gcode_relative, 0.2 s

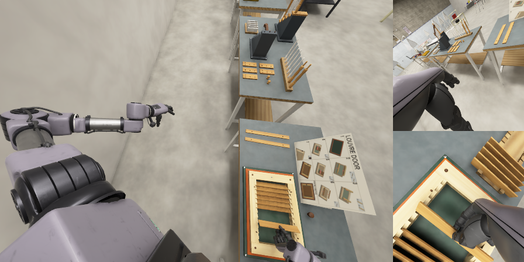R 362 -444 72, 58 43 -69, -57 -40 -72, 0, tips 15 40 124, 21 55 125, 5 54 125, -12 42 57, -28 40 51. L 361 437 260, 0 0 -100, -100 0 0, 96, tips 15 12 123, 26 -105 124, 5 -106 125, -16 -106 122, -40 -102 103. Base. Camera 204 40 954, 30 27 -92, 67 -74 0

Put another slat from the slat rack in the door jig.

T1 G91 G1 X11.0 Y6.4 Z-10.1 A-0.3 B-0.4 C2.5 S0.0
